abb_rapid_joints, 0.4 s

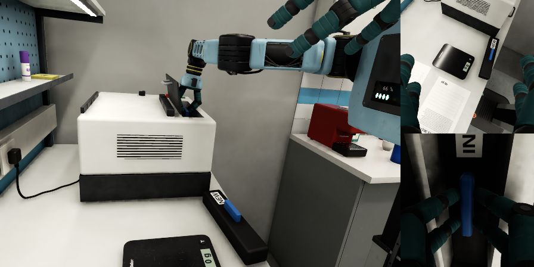R joints 86 8 89 82 -78 -91 90, 399 -605 182, 14 0 -99, -99 0 -14, 13, tips 19 -15 131, 19 14 131, -19 14 131, -19 -15 131. L joints 66 48 -29 130 -80 86 -75, 380 67 418, 25 -69 -68, -90 -42 10, 112, tips 19 66 131, 19 -66 131, -19 -66 131, -19 66 131. Torso joints 880. Camera 589 339 379, -25 -92 -29, -97 23 9
T_ROB_R: MoveAbsJ [86.5,7.8,88.9,82.3,-78.3,-91.2,90.0], vmax, fine, tool0;
T_ROB_R: g_MoveTo 13.1;
T_ROB_R: Set_thumb [18.6,-14.9,131.1];
T_ROB_R: Set_index [18.6,14.5,131.2];
T_ROB_R: Set_middle [-18.6,14.4,131.2];
T_ROB_R: Set_ring [-18.6,-15.0,131.4];
T_ROB_L: MoveAbsJ [66.0,47.8,-28.8,130.2,-80.5,85.7,-74.9], vmax, fine, tool0;
T_ROB_L: g_MoveTo 111.7;
T_ROB_L: Set_thumb [18.6,66.1,131.0];
T_ROB_L: Set_index [18.6,-66.2,131.0];
T_ROB_L: Set_middle [-18.6,-66.2,131.0];
T_ROB_L: Set_ring [-18.6,66.2,131.0];
Set_torso [880.0];

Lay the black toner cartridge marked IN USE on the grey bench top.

T_ROB_R: MoveAbsJ [86.4,7.7,89.0,82.5,-78.2,-91.1,89.8], vmax, fine, tool0;
T_ROB_R: g_MoveTo 0.0;
T_ROB_R: Set_thumb [18.6,14.0,113.9];
T_ROB_R: Set_index [18.6,-26.6,101.5];
T_ROB_R: Set_middle [-18.6,-26.7,101.5];
T_ROB_R: Set_ring [-18.6,26.9,100.7];
